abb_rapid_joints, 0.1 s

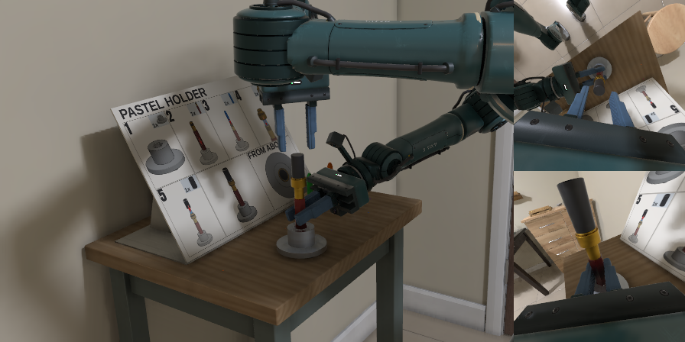R joints 35 38 -71 104 -144 8 9, 454 21 65, 48 84 -26, 87 -50 0, 17. L joints 94 17 -90 91 -86 91 -162, 452 15 197, 0 0 -100, 83 56 0, 38. Torso joints 403. Base. Camera 29 966 484, 44 -84 -31, -89 -45 -6
T_ROB_R: MoveAbsJ [34.6,38.3,-70.8,104.3,-143.8,8.0,9.4], vmax, fine, tool0;
T_ROB_R: g_MoveTo 17.3;
T_ROB_L: MoveAbsJ [93.7,16.8,-89.8,91.0,-86.2,91.0,-161.9], vmax, fine, tool0;
T_ROB_L: g_MoveTo 38.4;
Set_torso [402.8];
Set_base [0.0,0.0,0.0];

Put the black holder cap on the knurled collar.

T_ROB_R: g_MoveTo 11.6;
T_ROB_L: MoveAbsJ [95.9,17.0,-88.1,91.0,-84.1,93.4,-161.9], vmax, fine, tool0;
Set_base [-0.2,0.0,0.0];
